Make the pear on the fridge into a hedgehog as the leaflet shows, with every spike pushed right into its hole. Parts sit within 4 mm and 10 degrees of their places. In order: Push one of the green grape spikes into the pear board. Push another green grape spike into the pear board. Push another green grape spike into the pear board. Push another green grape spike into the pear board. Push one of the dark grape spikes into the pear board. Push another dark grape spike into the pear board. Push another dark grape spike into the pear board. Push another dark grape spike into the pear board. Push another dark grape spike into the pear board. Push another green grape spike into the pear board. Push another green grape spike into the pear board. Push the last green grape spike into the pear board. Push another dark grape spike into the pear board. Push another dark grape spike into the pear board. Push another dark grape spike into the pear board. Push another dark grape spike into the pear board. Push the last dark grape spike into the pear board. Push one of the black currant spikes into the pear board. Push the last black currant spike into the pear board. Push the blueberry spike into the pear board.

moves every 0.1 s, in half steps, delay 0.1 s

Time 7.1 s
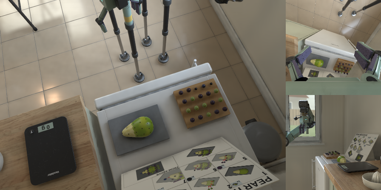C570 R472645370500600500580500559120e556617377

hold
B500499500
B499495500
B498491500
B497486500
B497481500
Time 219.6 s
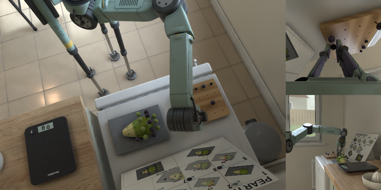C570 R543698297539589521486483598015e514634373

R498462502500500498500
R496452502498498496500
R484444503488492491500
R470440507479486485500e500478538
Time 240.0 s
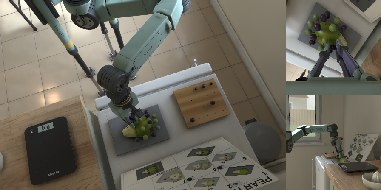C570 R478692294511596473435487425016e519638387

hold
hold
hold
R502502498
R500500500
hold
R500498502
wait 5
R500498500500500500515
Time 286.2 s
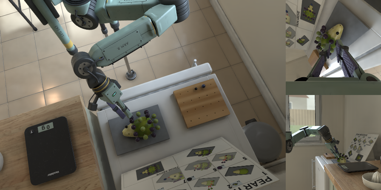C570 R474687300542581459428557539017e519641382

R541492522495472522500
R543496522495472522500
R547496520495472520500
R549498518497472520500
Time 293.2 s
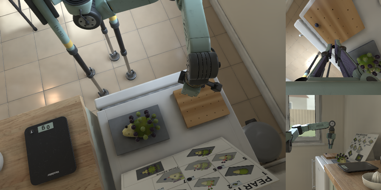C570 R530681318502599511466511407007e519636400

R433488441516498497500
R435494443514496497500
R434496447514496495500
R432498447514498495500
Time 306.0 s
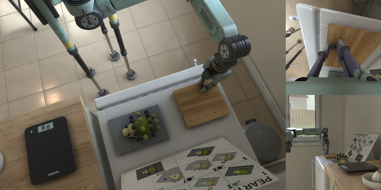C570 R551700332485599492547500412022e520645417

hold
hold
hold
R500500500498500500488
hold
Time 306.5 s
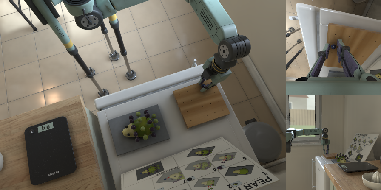C570 R551701332485599493547500412022e520645417

R500500500500500500500
hold
hold
hold
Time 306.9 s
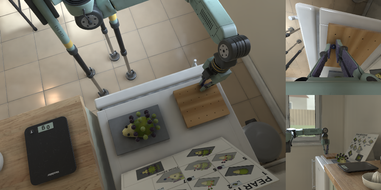C570 R551701332485599492547500412013e520645418

R500500500500500500497
R500500500500500500497
R500500500500500500497
R500500500500500500497
R500500500500500500497
R500500500500500500497
R500500500500500500497
R500500500500500500497
R500500500500500500497
R500500500500500500497
R500494500500500500497
R500486498500500500497
R500474498500500500497
R500460500500500498497
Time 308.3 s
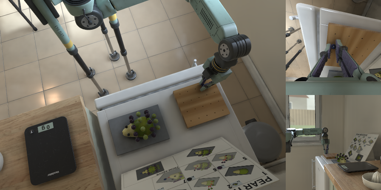C570 R551699332485599492547500412013e520645417

R490448498502502494497
R474436489503502488506
R455438480505504482500
R439448471505506482500
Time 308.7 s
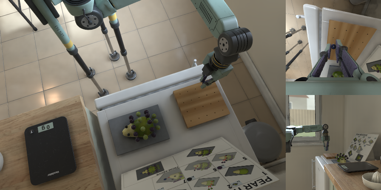C570 R549688331490599493546499411013e518638417

R430460463505506482500e495480480
R428468461505504482500
R428476461507504484500e498480468
R424480460505504484500e504494458
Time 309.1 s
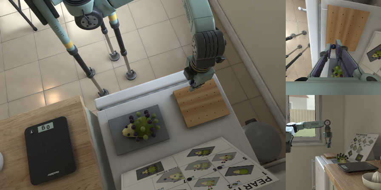C570 R535679324504600497542496409013e516631413

R422488462505504484500
R424492462505504486500e494482454
R422490462505504486500
R420494458505504486500e497498432
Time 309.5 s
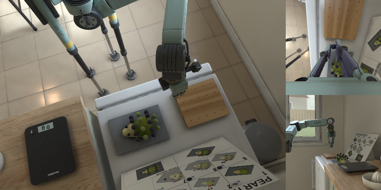C570 R518676315516599501539495408013e515627404

R420498456507504486500e498502424
R426504458507504486500
R424506458505504486500
R422508458505504486500
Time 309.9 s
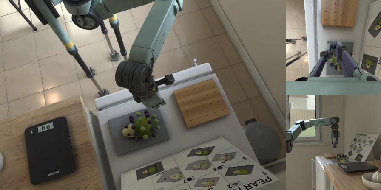C570 R501675306527596505535495407013e513625389

R424512460505504486500
R424514460505504484500e464488418
R426516462505504484500
R428516463507504486500
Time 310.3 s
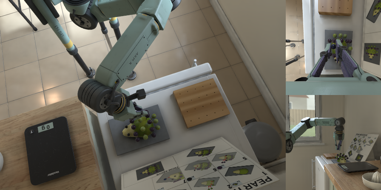C570 R484678297538592507532494405013e506620371

R428516463507504486500
R428518461507504484500
R432524459507504482500
R436528461507504482500
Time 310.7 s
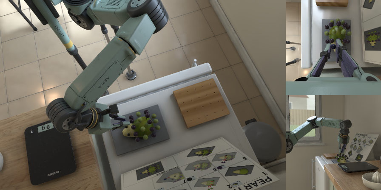C570 R469681289548587511529496404013e495619353

R444534465507504482500
R453540470507506482500
R475544481507504482500e454520452
R500542492507504484500
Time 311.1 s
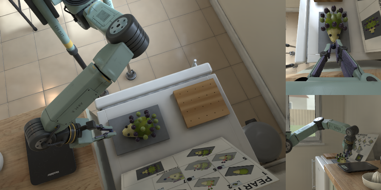C570 R456689281560579515526498403013e481624336

R516536501504504490500
R522526505502502496500
R520518505
R518514505
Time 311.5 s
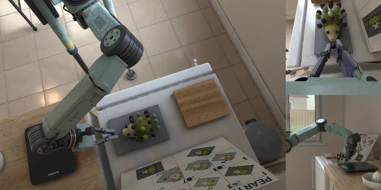C570 R458696281567573516524500403013e478627332

R512510503
hold
R500500500
hold
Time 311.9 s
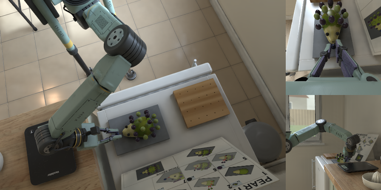C570 R461699281567573516524500403013e480627333

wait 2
R500498502
R502498502
R504498502
hold
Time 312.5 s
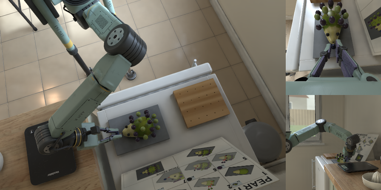C570 R461698282567573516524500403013e480627334

hold
R500500502
hold
hold
hold
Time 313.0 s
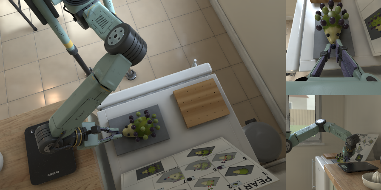C570 R461698282567573516524500403013e481627334

R500502498
R502502498
R502502500
R502502502
R504504502
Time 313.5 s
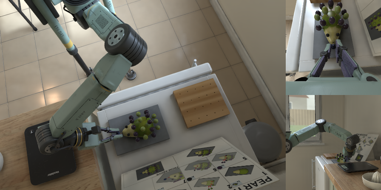C570 R462699282567573516524500403013e481627334

R506504502
R506504502
R504504504
R506504504
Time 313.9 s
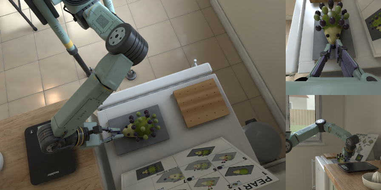C570 R462699282567573516523500403013e481627334

R508504504502498500500
R510506504
R510506504
R508506502
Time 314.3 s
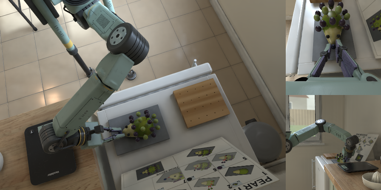C570 R464700283567573516524500403013e482627335

R506504502
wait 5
R502502502
R500500502
hold
R498500500
hold
hold
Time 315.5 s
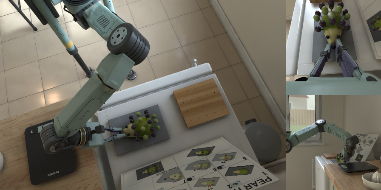C570 R464700283567573517524500403013e482628335

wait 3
R498500500500500500514
R498500500500500500511
hold
hold
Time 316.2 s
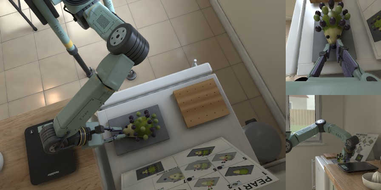C570 R464700283567572517524500403020e482628334

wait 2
R500498500
R498496500
R496494500
R494492500
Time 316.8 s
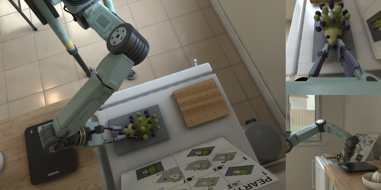C570 R464700283567572517524500403024e482628335

R490488498
R488484497
R490486498
R492490498
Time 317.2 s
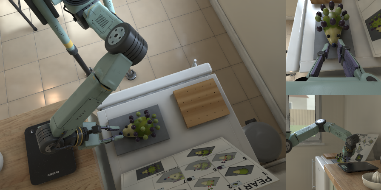C570 R462698282567573517524500403024e481627334

hold
R498498500
hold
hold
hold
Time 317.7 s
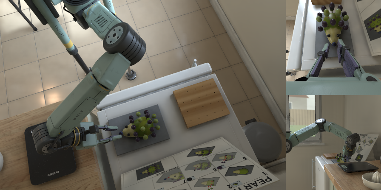C570 R461696282567572517524500403024e480626334

R494494498500500502540
R486486499500500502540
R478472505498500506540
R471462511495500512540
R467456520495500518540
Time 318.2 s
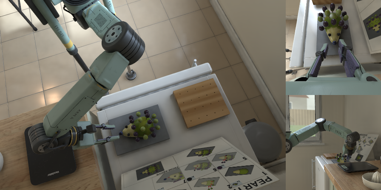C570 R458693282565574516524500403035e479624334

R465454528495500522537
R467452530495500524500
R471454531495500522500
R468458533495498524500
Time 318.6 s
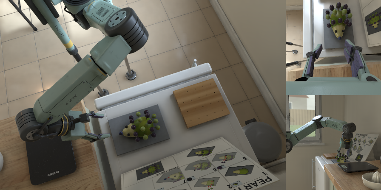C570 R450683288553584513524500403070e483619341

R464462536497498524500
R464462540497500522500e525492531
R464462542497500520500
R468464543497498516500e519498525
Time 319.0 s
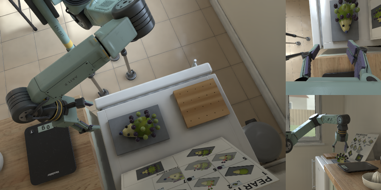C570 R443674295539592509524500403080e488615349

R472470539497498512500
R479480529500500508500
R487488517
R496494508e502504498
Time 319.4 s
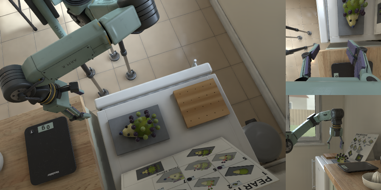C570 R437668304530595507524499403080e491614354

hold
hold
hold
hold
